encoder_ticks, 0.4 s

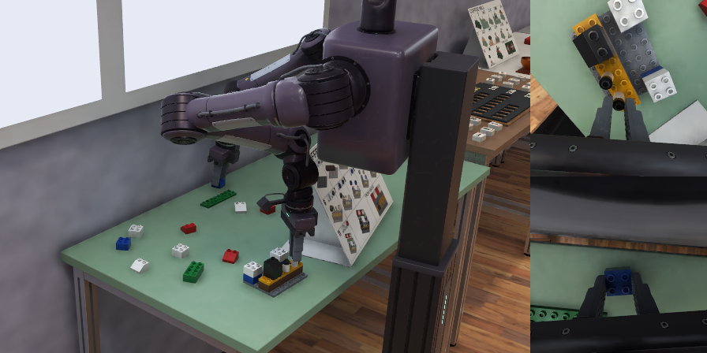R joints 78 36 -118 57 -46 5 119, 606 -331 23, 18 0 -98, -2 -100 0, 31. L joints 76 9 -122 125 -69 -30 67, 187 41 65, 0 0 -100, 68 -73 0, 15. Torso joints 800. Base. Camera -377 1435 917, 39 -83 -40, -90 -44 4
2937,2456,710,2693,1527,2102,3399,31,2911,2153,663,3467,1263,1702,2805,15,800,0,0,2048

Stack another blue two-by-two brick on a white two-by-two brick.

2937,2456,710,2693,1527,2103,3398,0,2910,2147,662,3466,1258,1696,2813,25,800,0,0,2048
